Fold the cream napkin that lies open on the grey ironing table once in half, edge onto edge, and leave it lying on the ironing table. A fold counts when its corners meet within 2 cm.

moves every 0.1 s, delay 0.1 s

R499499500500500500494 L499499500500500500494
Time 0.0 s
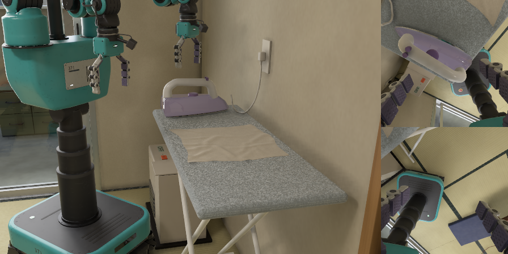C519 R436568547500600500445500416116e393426577 L496562620500600500445500416116e442425654

R504498498500498498500 L498498496500498498500
R511497493499495495483 L496498490499495496483
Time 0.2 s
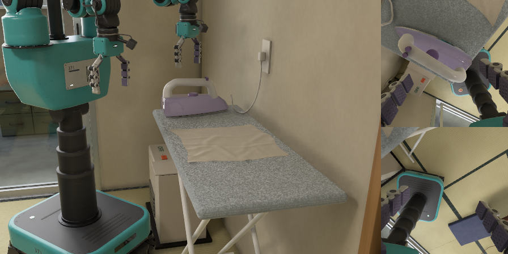C519 R436568547500600500446500416116e393426577 L496562620500600500445500416113e442425654

R522496486498491491500 L493497481499491492500
R530494480498488488483 L490496472498488489488
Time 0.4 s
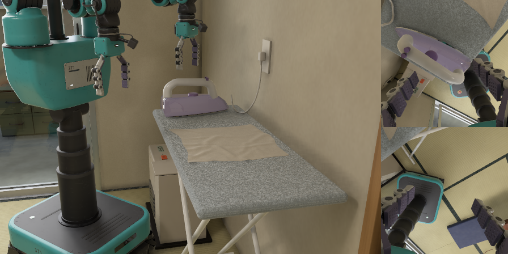C519 R439568546503600500449501414099e393426576 L495562618503600500448501414098e441425653

R536492476498486485500 L488494467498486487500
R538491475497485484488 L488493465497485487488
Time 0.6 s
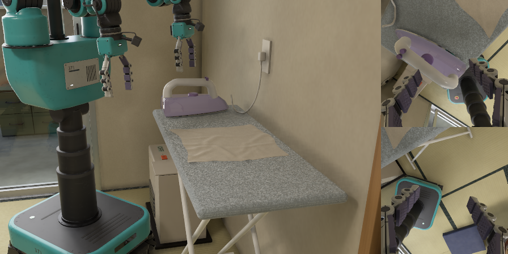C519 R444567542511599499456504410088e393427575 L494561612510600499456504411088e439424652

R539490475497485483500 L488493465497485487500
R540489475497485483488 L488493465497485486488
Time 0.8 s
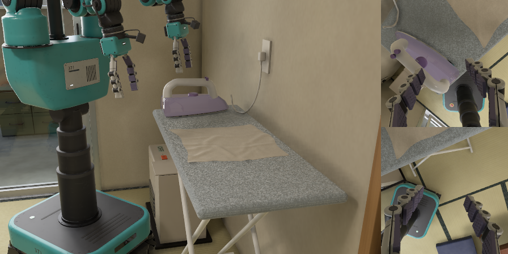C519 R451566537520598499465506407077e393427574 L492560606518598499465506407077e435424649

R540488475497485483500 L488493465497485486500
R540487475497485483488 L488492465497484486488
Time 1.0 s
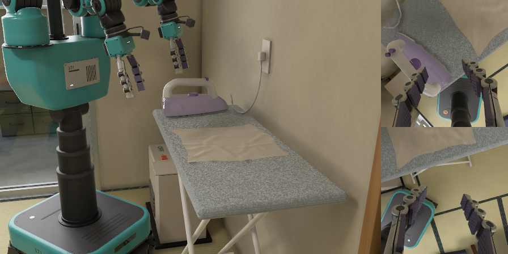C519 R458564533530595500474508404066e393428572 L490559600526596500474507404066e432424646

R539487475497485483500 L488492465497484487500
R539486475497484483489 L488491465497484486488
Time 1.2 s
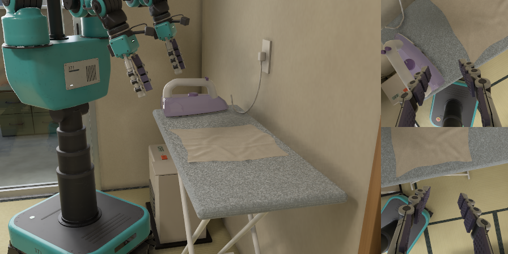C519 R466562528539592502484508402055e393429569 L488558594534594502484507401055e429424643

R539486475497484484500 L488491465497485486500
R539485476497484484488 L488491466497485486489
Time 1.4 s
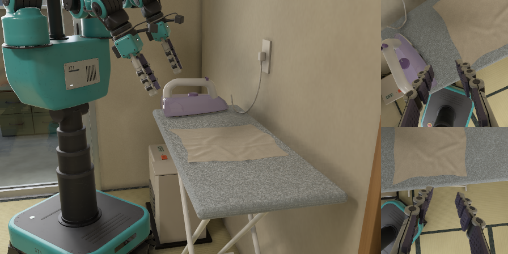C519 R472560523548588504495508400044e394431566 L486557587542591504495507400043e427425639

R539484476497485483500 L488491466497485487500
R540484476497485483495 L488490466497484487494
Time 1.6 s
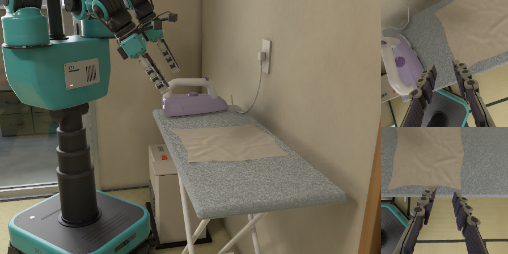C519 R479558519555583508505506400033e395434563 L483555581549587507505505400033e424427635

R535485479497487485500 L490491470498486488500
R527488484498489488500 L492493477498489490500
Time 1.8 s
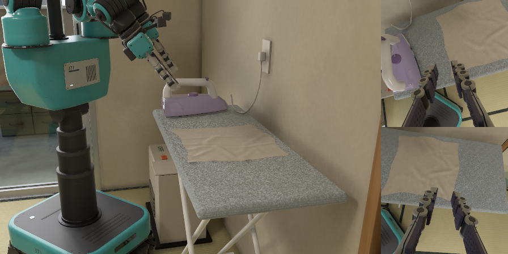C519 R488555513563576513517503401029e397439558 L481553573556582511517502401027e421430628

R517491491498493492500 L495495486498493494500
L497496495499497497500
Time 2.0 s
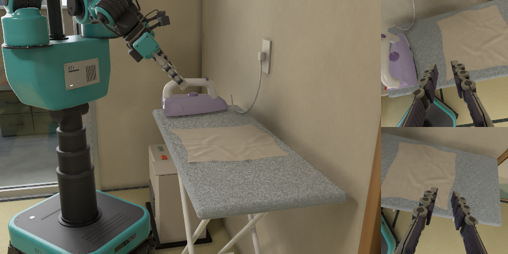C519 R491554511566574515521501402029e397440557 L480553570559580513521501402027e420431627

hold
R500497501500500499500
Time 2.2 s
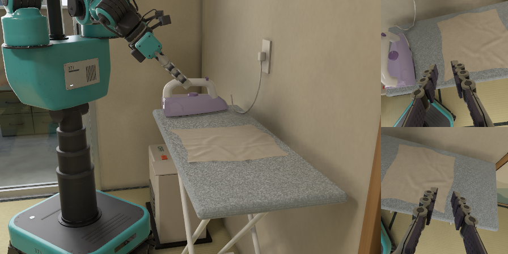C519 R492553511567572516523500403029e398441556 L480552569560579514523500403027e419432625

R500498501
hold
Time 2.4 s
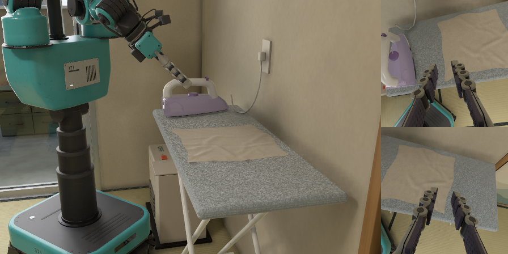C519 R492553511567572516523500403029e398441556 L480552569560579514523500403027e419432625

L500499501
hold
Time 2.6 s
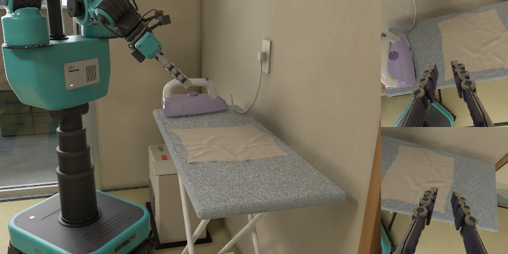C519 R492553511568572516523500403029e398441556 L480553569560579514522500403027e419432625

R499497503 L500498503
hold
hold
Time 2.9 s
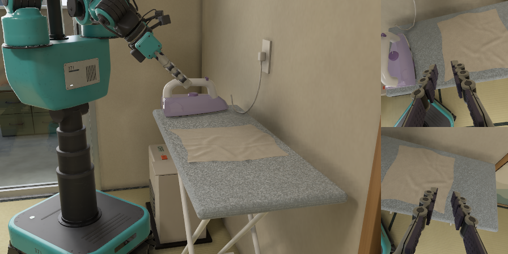C519 R492553511568572516523500403029e398441556 L480552570560579514522500403027e419432625

R500498502
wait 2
R500499501 L500500501
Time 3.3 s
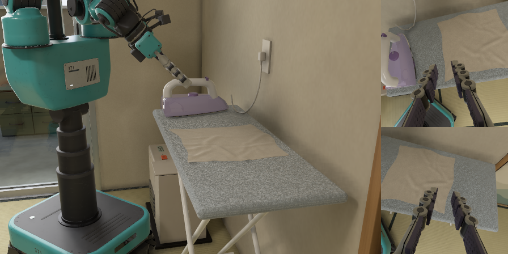C519 R492553511568572516523500403029e398441556 L480552570560579514522500403027e419432625

R500504501e501508499 L500504501e501508498
R499511501e501515499 L500511501e501515499
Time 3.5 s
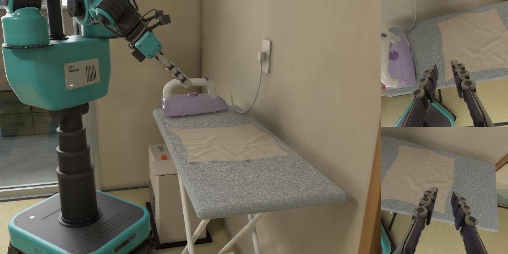C519 R492553511568572516523500403029e398441556 L480553570560579514522500403027e419432625

R499519502e501523499 L500519502e501522499
R500525502e502528498 L500525502e502528497
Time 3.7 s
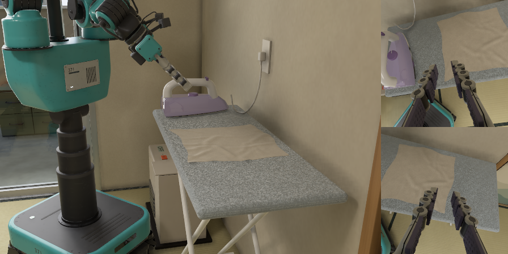C519 R492555511568572516523500403029e398443556 L480555570560579514522500403027e419434625

R500530502e503532497 L500531502e502532495
R500530501e503532497 L500531501e502532495
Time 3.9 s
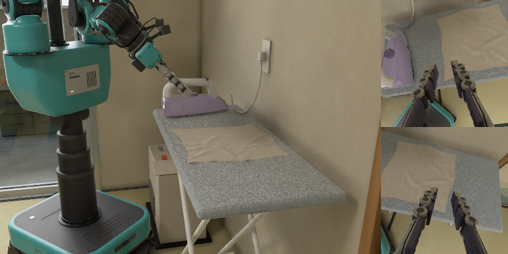C519 R492560511568572516523500403029e398447556 L480560570560579514522500403027e419438625

R500526501e502529498 L500527501e502529497
R499523501e501527499 L499523501e501526499
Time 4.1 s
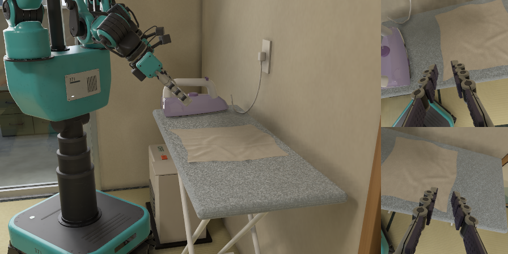C519 R492566511568572516523500403029e398453556 L480566570560579514522500403027e420444624

R499522502e501526499 L499522502e501526499
R499523501e501527499 L499523502e501526499
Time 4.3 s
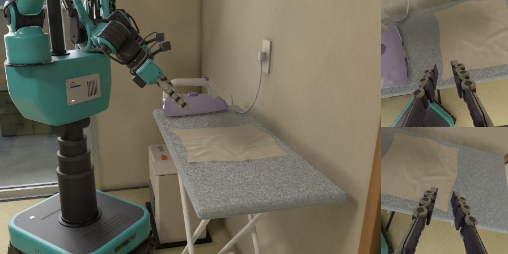C519 R492571511568572516523500403029e398457556 L480571570560579514522500403027e420448624

R500523501e502527499 L500523501e501526498
R500522501e501526499 L500523501e501526499
